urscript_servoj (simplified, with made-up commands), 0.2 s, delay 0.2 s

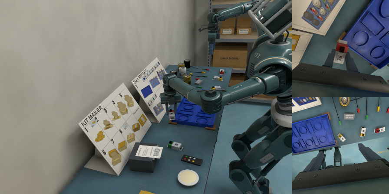R joints -21 135 35 111 -49 82 -140, 384 -259 1102, 0 0 -100, 0 -100 0, 110. L joints 79 41 -79 83 -99 92 -27, 534 237 887, 1 0 -100, -92 -38 -1, 32. Torso joints 358. Base. Camera 178 1319 1605, 37 -80 -47, -92 -37 -10
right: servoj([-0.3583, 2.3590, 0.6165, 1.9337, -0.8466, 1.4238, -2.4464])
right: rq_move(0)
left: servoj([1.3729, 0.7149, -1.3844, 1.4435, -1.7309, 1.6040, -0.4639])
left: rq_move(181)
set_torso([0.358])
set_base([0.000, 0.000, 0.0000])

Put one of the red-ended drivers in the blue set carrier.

left: servoj([1.3754, 0.6984, -1.3960, 1.4969, -1.7221, 1.6062, -0.7008])
left: rq_move(194)
set_base([0.000, 0.000, -0.0001])
